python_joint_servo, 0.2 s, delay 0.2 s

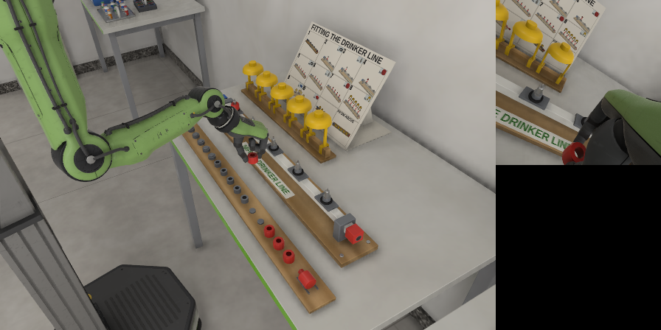R joints -8 16 102 -60 27, 440 -279 147, 0 0 -100, 94 -34 0, 12, tips 15 28 124, 15 64 125, 7 45 62, -10 43 56. Torso joints 937. Base. Camera -48 -939 786, 45 63 -63, 78 -62 -7
arm.servo_j([-0.144, 0.287, 1.786, -1.046, 0.476])
arm.gripper.move(0.012)
arm.move_thumb(0.015, 0.028, 0.124)
arm.move_index(0.015, 0.064, 0.125)
arm.move_middle(0.007, 0.045, 0.062)
arm.move_ring(-0.010, 0.043, 0.056)
torso.move(0.937)
base.move(0.000, 0.000, 0.000)

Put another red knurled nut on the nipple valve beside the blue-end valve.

arm.servo_j([-0.004, 0.127, 1.743, -1.107, 0.208])
arm.gripper.move(0.000)
arm.move_thumb(0.016, 0.042, 0.120)
arm.move_index(0.017, 0.050, 0.122)
